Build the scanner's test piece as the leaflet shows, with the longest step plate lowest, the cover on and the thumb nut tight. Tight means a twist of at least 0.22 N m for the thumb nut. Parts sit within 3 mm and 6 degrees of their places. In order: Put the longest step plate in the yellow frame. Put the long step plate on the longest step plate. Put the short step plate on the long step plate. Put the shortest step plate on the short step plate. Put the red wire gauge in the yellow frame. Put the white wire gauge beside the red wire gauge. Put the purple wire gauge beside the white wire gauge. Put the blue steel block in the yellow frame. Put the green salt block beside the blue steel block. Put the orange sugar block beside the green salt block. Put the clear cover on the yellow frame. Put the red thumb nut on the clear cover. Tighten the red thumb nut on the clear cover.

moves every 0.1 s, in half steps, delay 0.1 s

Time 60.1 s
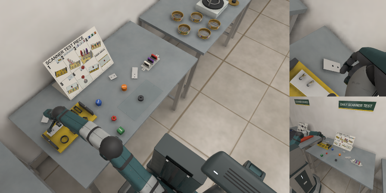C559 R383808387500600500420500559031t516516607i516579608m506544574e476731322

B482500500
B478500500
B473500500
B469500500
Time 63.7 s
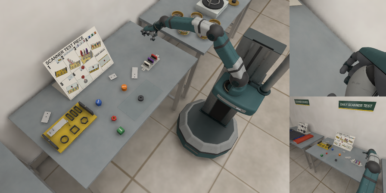C559 R520808566500600500420500560031t516516607i516579608m506544574e614731501

B448500500
B451500500
B455500499
B459500499
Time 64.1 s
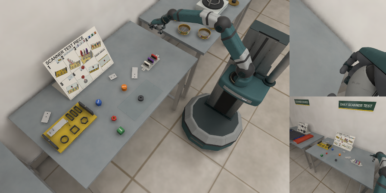C559 R534808584500600500420500560031t516516607i516579608m506544574e628731519

B462500500
B466500500
B471500500
B475500500
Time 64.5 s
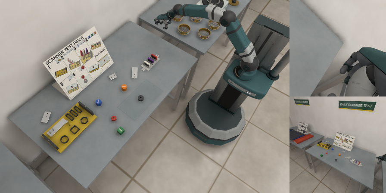C559 R545808598500600500420500560031t516516607i516579608m506544574e638731532

B479500500
B483500500
B488500500
B493500500
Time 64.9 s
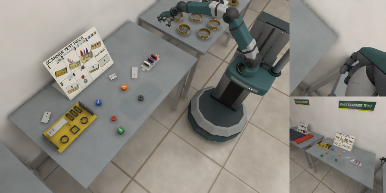C559 R551808605500600500420500560031t516516607i516579608m506544574e644731540

hold
hold
hold
R495500496
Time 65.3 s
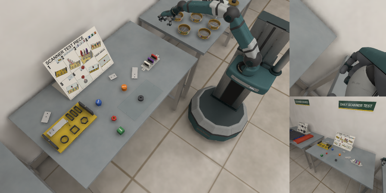C559 R552808607500600500420500560031t516516607i516579608m506544574e645731541

R492500491500498500500
R484500485500496500500
R480500481500496500500
R475500474500494500500
